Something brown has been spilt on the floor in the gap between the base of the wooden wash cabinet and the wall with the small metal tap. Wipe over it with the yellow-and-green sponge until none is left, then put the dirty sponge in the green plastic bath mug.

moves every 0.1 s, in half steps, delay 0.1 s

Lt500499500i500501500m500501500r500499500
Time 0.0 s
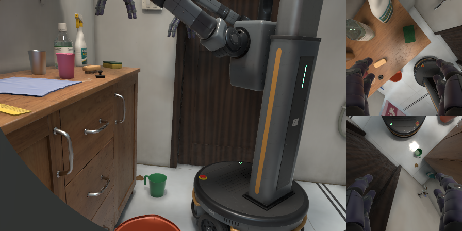C517 R513498696500600500422500438151t522413676i522587676m478587676r478413676e612478693 L430478594500600500578500562151t522588676i522412676m478412676r478588676e485460517

L493516508504498504500t500491500i500509500m500509500r500491500
L482542521511496511500t500488500i500512500m500512500r500488500e481544480
R500500500 L474564530519494518500t500489500i500511500m500511500r500489500e472574470
L469578536522494524500t500493500i500504500m500504500r500496500e475590462
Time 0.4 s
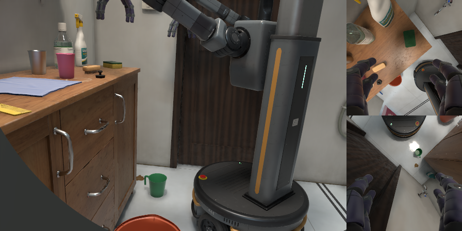C517 R514498697500600500422500438151t522413676i522587676m478587676r478413676e612478693 L426486599492599508577501564132t522576676i522424676m478424676r478576676e481468513

L473578538526492526500t500499500e481594458
L479574536528492526500t500497502i500514502m500514502r500486502e491590455
L483572533528492526500t500502500i500503500m500503500r500497500e502582454
L488572531528490526500t500495500i500509501m500509501r500491501
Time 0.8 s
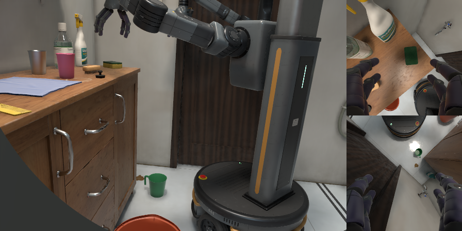C517 R514498697500600500422500438151t522413676i522587676m478587676r478413676e612478693 L420503607472593525572503569121t522572677i522433677m478433677r478567677e479488504

L494568530528490524500t500481500i500524500m500524500r500476500
L500566528526492524500t500497500i500503500m500503500r500497500
L504562524523494520500t500507499i500488498m500488498r500512498
L503556518517496513500i500482498m500482498r500518498
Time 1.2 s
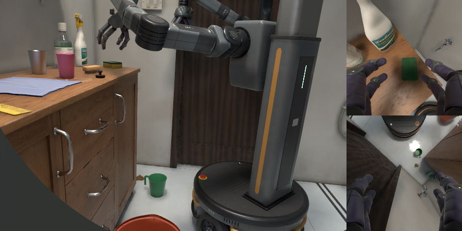C517 R513498696500600500422500438151t522413676i522587676m478587676r478413676e612478693 L418516613456582538567502574102t522564677i522443678m478443678r478557678e482499497

L501538512509498509500t500505499
hold
L502502502502502500500
hold
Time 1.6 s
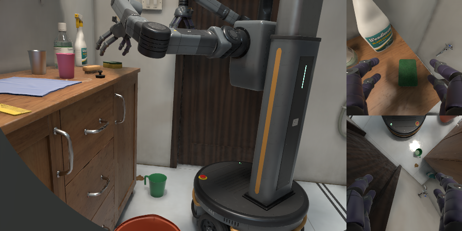C517 R514498697500600500422500438151t522413676i522587676m478587676r478413676e612478693 L418522616452577542566500575124t522572676i522429676m478429676r478571676e484506493

Lt500498500i500501500m500501500r500499500
L500510504t500488500i500509500m500509500r500491500
L501524510500498500500t500487500i500512500m500512500r500488500
L503534514i500512500m500512500r500488500
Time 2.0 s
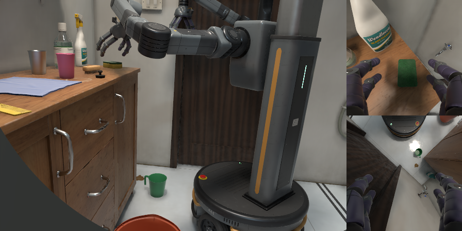C517 R514498696500600500422500438151t522413676i522587676m478587676r478413676e612478693 L418525617452577542566500575107t522562676i522436676m478436676r478564676e484506493

L503540516500498500500t500496500i500512500m500512500r500488500
L503538512t500497500i500512500m500512500r500488500
L502532506t500496500i500512500m500512500r500488500
L500524502t500493500i500512500m500512500r500488500
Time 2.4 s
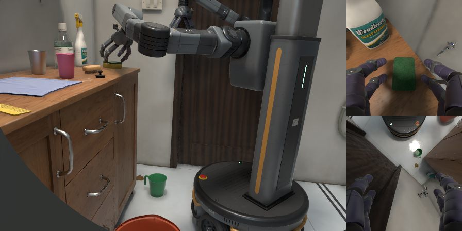C517 R513498697500600500422500438151t522413676i522587676m478587676r478413676e612478693 L419533619451577542565500576087t522557676i522450676m478450676r478550676e484505493

L500518502t500491500i500512500m500512500r500488500
L502510500t500491500i500512500m500512500r500488500
Lt500489500i500512500m500512500r500488500
L500500500t500488500i500512500m500512500r500488500
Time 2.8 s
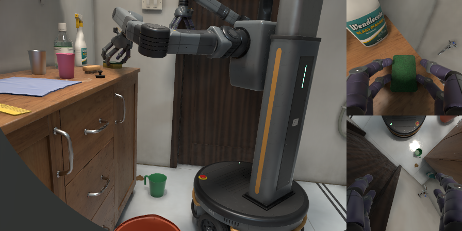C517 R513498697500600500422500438151t522413676i522587676m478587676r478413676e612478693 L419536619451577542565500576061t522545676i522465676m478462676r478537676e484506493

Lt500488500i500505500m500511500r500489500
L500502500t500488500i500505500m500500499r500499499
Lt500497499i500506499m500508498r500492498
Lt500488496i500522493m500525493r500476493
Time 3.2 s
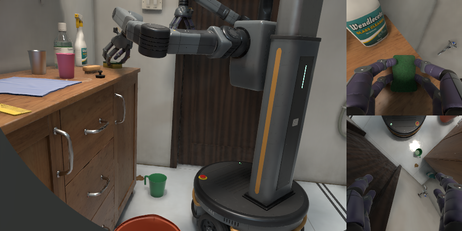C517 R514498696500600500422500438151t522413676i522587676m478587676r478413676e612478693 L419536619451577542565500576039t522531676i522473676m478465676r478535676e484506493

Lt500497499i500503499m500504499r500496499
L502486502t500486497i500514495m500518494r500482494
L502464504500498500500t500501503i500489504m500499501r500501501
L502440520t500496500i500507499m500515497r500486497
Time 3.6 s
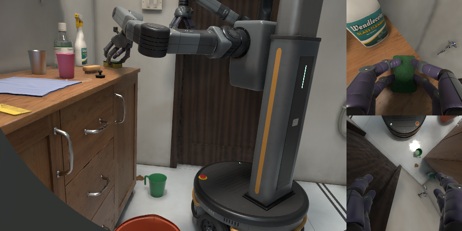C517 R513498696500600500422500438151t522413676i522587676m478587676r478413676e612478693 L419533620451577541565500576017t522521674i522485672m478471675r478528675e483505494

L507424543498498500500t500506502i500488504m500502501r500498501
L515430567496496500500i500492502m500504500r500496500
L519452590494494502500m500504500
L520478602494492502500r500494499e475408592
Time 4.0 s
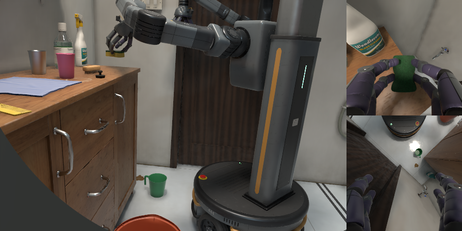C517 R514498696500600500422500438151t522413676i522587676m478587676r478413676e612478693 L422519634450578538562502578032t522526676i522475676m478469677r478531677e477490508

L522504604492492501500m500507499r500493499e480420603
L524524598492490501500m500508498r500492498e486438603
L527548592492490501500m500509498r500491498e492452604
L528562582494490502500m500510497r500491498
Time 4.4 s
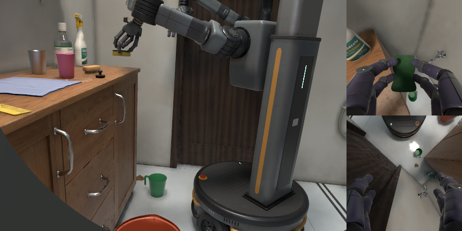C517 R513498697500600500422500438151t522413676i522587676m478587676r478413676e612478693 L427524656447580528556508582033t522527676i522474676m478469677r478530677e474474532

L527576570494490502500m500510497r500490498
L526586558492490501500m500510497
L524594546492490501500m500510497r500490497
L525600536494492502500m500510497r500490497
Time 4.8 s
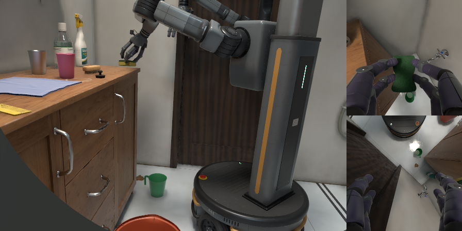C517 R514498697500600500422500438151t522413676i522587676m478587676r478413676e612478693 L433542669445581518549514586033t522527676i522474676m478471676r478529677e474473552

L524602528494492500500m500510498r500490497e503516564
L522602522494492500500m500510498r500490497e505518565
L523602520496492502500m500510498
L523604518496492502500r500490497
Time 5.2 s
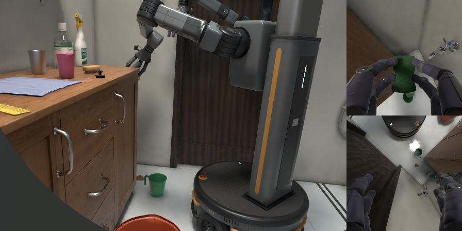C517 R514498697500600500422500438151t522413676i522587676m478587676r478413676e612478693 L438566674443582511543518589033t522527676i522474676m478473676r478527676e475478567

L521604516498492502500m500510497
L519604514498492502500
L521604514500492500500
L521604516502494502500r500490497e507562543
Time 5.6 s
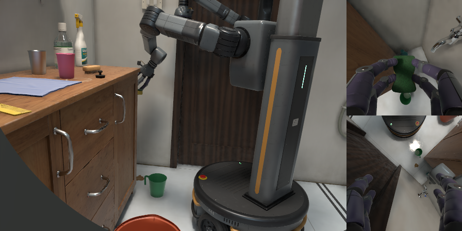C517 R513498697500600500422500438151t522413676i522587676m478587676r478413676e612478693 L443589678442582505536520591033t522527676i522474676m478473676r478527676e477488580

L519604514502494502500e509566541
L519604516504494502500
L519602520506494502500
L516604523510496503500r500490498
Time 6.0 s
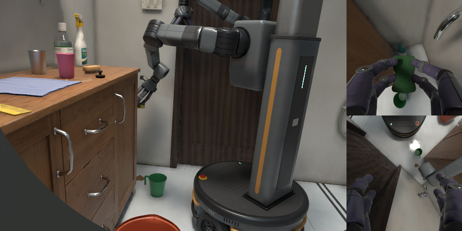C517 R513498697500600500422500438151t522413676i522587676m478587676r478413676e612478693 L447613681441581503531519593033t522527676i522474676m478473676r478527676e480502590

L514602525512496503500
L514602527514496503500
L512600531516498503500
L506600531518498501500
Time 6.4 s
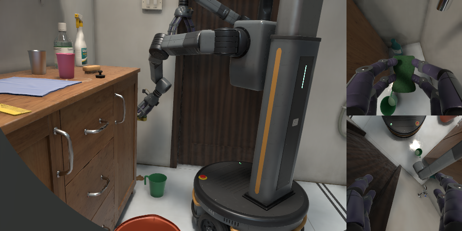C517 R513498697500600500422500438151t522413676i522587676m478587676r478413676e612478693 L450636688439579509527511596034t522527676i522474676m478473676r478526676e488518599

L498600528518498501500
L490586519516500503500
L485564507512502503500
L486538499m500509498
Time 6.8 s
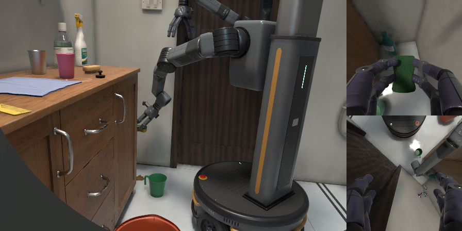C517 R513498697500600500422500438151t522413676i522587676m478587676r478413676e612478693 L448655692438577516526501597034t522527676i522474676m478473676r478526676e497533603

Lr500491497
hold
hold
Lr500492498
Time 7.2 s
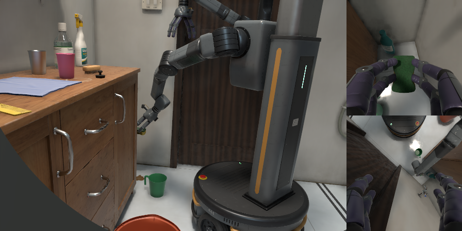C517 R514498697500600500422500438151t522413676i522587676m478587676r478413676e612478693 L447657692438577517527500596034t522527676i522474676m478473676r478526676e498535603

hold
R500502500 L500502500m500510497
R500508500e500510500 L500510500e502508502
R500518500e500518500 L500518500e500516502
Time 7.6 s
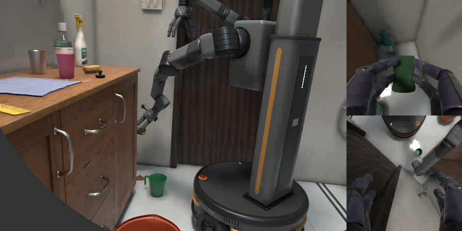C517 R514498696500600500422500438151t522413676i522587676m478587676r478413676e612479693 L447658692438577517527500596034t522527676i522474676m478473676r478526676e498536603

R500526500e500526500 L500524500e498524500
R500530500e500532500 L500530500e498530500
R500536500e500538500 L500538500r500492497e500538500
R500544500e502542502 L500544500e504544502
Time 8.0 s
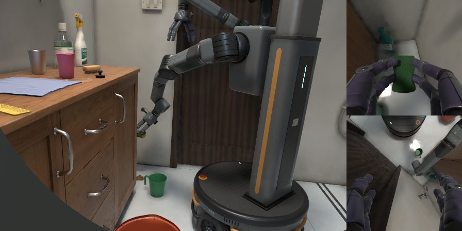C517 R513506697500600500422500438151t522413676i522587676m478587676r478413676e612486693 L447665692438577517527500596034t522527676i522474676m478473676r478526676e498543603

R500548500e504544502 L500548500e506546502
R502548500e502544502 L500548500r500493498e504548502
R502544498e500544500 L500544500e502544500
R500540498e500542500 L500540502e500540500
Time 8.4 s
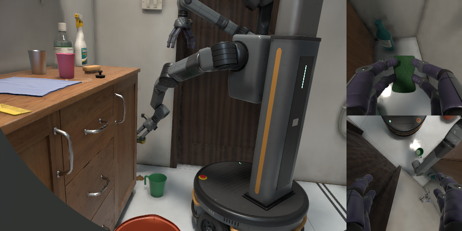C517 R514516697500600500422500438151t522413676i522587676m478587676r478413676e612496693 L447676692438577517527500596034t522527676i522474676m478473676r478527676e499553604

R500538500e498540500 L500538502r500492498e498540500
R500542500e500542500 L500542500e500542500
R500542500e500542500 L500540500e498540498
R500542500e500542500 L500540500e498540498
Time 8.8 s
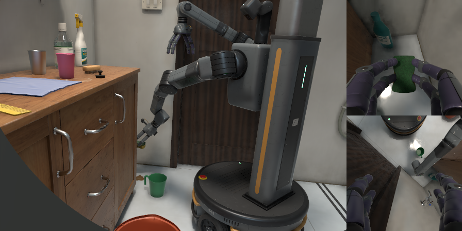C517 R514526697500600500422500438151t522413676i522587676m478587676r478413676e612505693 L447685692438577517527500596034t522527676i522474676m478473676r478527676e499563604

R500540498e500542500 L500540500e500542500
R500540498e500540500 L500540500e500540500
R500542500e500542500 L500542500e500540500
R500542500e500544500 L500544500e500544500
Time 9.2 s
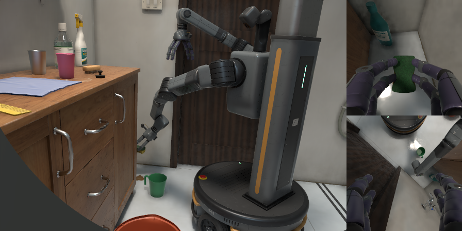C517 R513535696500600500422500438151t522413676i522587676m478587676r478413676e612514693 L447695692438577517527500596034t522527676i522474676m478473676r478527676e499572604

R500544500e500544500 L500544500e500544500
R500540500e500542500 L500540500r500491498e498540500
R500540500e500542500 L500540500e498540500
R500542500e500544500 L500542500e500544498
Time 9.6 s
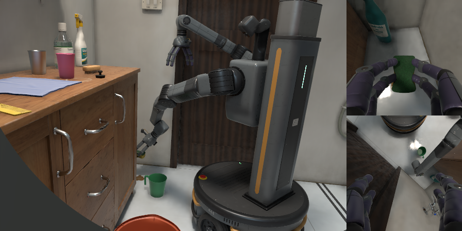C517 R513545697500600500422500438151t522413676i522587676m478587676r478413676e612524693 L447704692438577517527500596034t522527676i522474676m478473676r478527676e499582604

R500544500e500544502 L500544500r500491498e502544500
R500540500e500540500 L500540500e500538500
R502538500e500540500 L502538500e498538500
R500538498e500540500 L500538500e498540498
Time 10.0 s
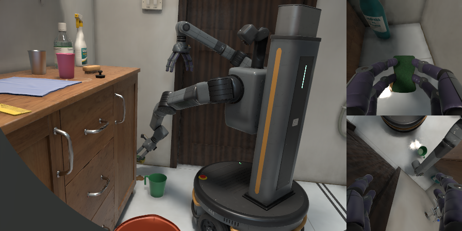C517 R514554697500600500422500438151t522413676i522587676m478587676r478413676e612534693 L447714692438577517527500596034t522527676i522474676m478473676r478527676e499591604

R500540500e500540500 L500540500e500540498
R500538500e500538500 L500538500r500490498e498538500
R500542500e500542500 L500542500e500540500
R500542500e500542500 L498542500e500542500
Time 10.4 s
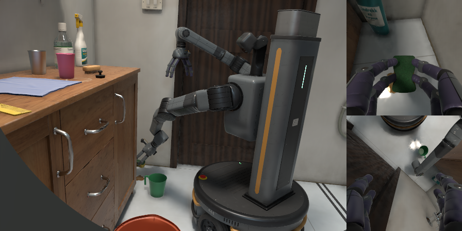C517 R513562697500600500422500438151t522413676i522587676m478587676r478413676e612540693 L447721692438577517527500596034t522527676i522474676m478473676r478527676e499598604

R500544500e500542500 L500544500e500542500
R500542500e500542500 L500540500r500491497e498542500
R500540500e500542500 L500538500e498540498
R500534498e500538500 L500536500e496536498
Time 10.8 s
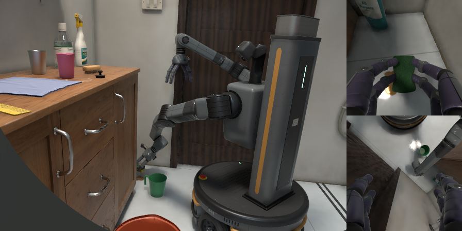C517 R513573697500600500422500438151t522413676i522587676m478587676r478413676e612552693 L447732692438577517527500596034t522527676i522474676m478473676r478526676e499609604

R502528498e498534498 L500530500r500491497e492530497
R500522500e498526498 L500522500e494522498
R500514500e498516500 L500514500e498514500
R500506500
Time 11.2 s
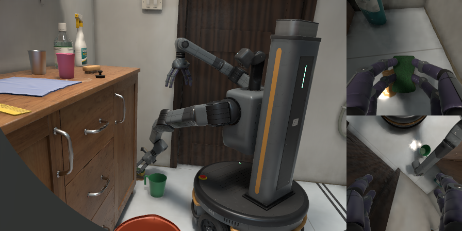C517 R513578696500600500422500438151t522413676i522587676m478587676r478413676e612558693 L447737692438577517527500596034t522527676i522474676m478473676r478526676e498615603

Lr500492497
Lm500509498
hold
hold
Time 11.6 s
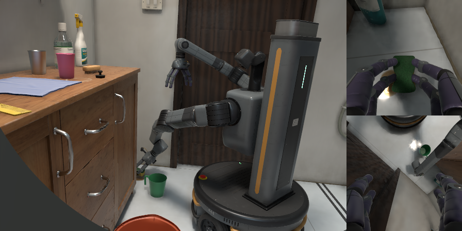C517 R513578696500600500422500438151t522413676i522587676m478587676r478413676e612558693 L447737692438577517527500596034t522527676i522474676m478473676r478526676e498615603

hold
L500510498r500492498
L500518498
L500514500
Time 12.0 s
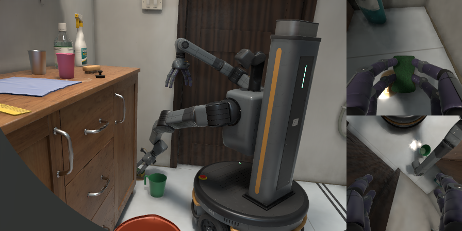C517 R513578696500600500422500438151t522413676i522587676m478587676r478413676e612558693 L447740692438577517527500596034t522527676i522474676m478473676r478526676e499617604

L500506500
L495502482m500510497r500492498
L489502457
L482502442r500492498
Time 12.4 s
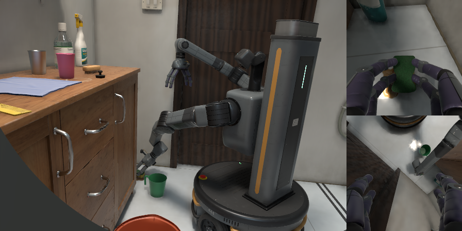C517 R513578697500600500422500438151t522413676i522587676m478587676r478413676e612558693 L446740688438576517527500596034t522527676i522474676m478474676r478527676e496615601

L483502436m500509497
L487502435
L495504437
L520504453
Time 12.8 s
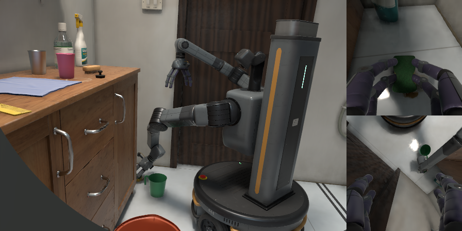C517 R513578696500600500422500438151t522413676i522587676m478587676r478413676e612558693 L443741675438576518527500596034t522527676i522474676m478474676r478527676e488610595

L546502474
L550504508m500508498
L539506539m500507498
L530504558
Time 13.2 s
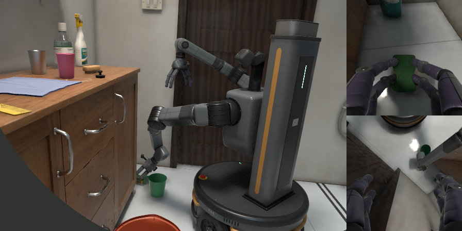C517 R513578696500600500422500438151t522413676i522587676m478587676r478413676e611558693 L452741674438576517527500596034t522527676i522474676m478473676r478527676e488609595

L523502566
L521502566r500492498
L517502560502500498500m500510497
L513502539m500511497r500493498
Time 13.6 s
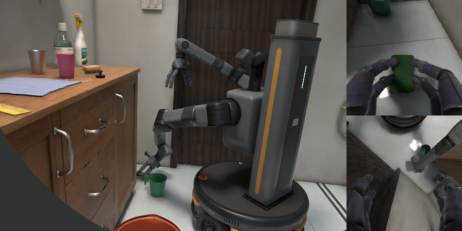C517 R514578696500600500422500438151t522413676i522587676m478587676r478413676e612558693 L456742687438577516526500596034t522527676i522474676m478471676r478525676e497615602

L505500516502500500500
Lm500512497r500494498
hold
L500498500500500500500m500513497
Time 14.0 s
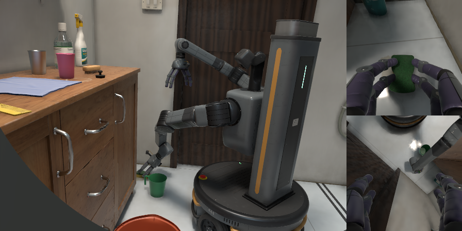C517 R514578697500600500422500438151t522413676i522587676m478587676r478413676e612558693 L457741689438577517526500596034t522527676i522474676m478472676r478525676e498616603

L500474500498502500500
L500444500494506500500r500494499
L500418494480516498500
L505404486466528497500
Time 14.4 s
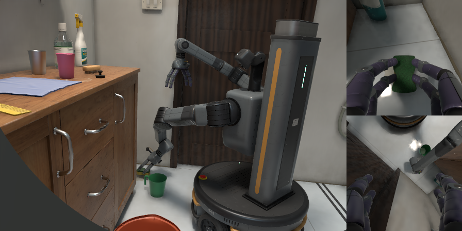C517 R513578697500600500422500438151t522413676i522587676m478587676r478413676e612558693 L458731689440578515533507594034t522527676i522474676m478475676r478528676e492607601

L510404479456536495500
L516416471448542492500m500509498
L523432462447546490500r500491497
L529442456449546488500r500490497
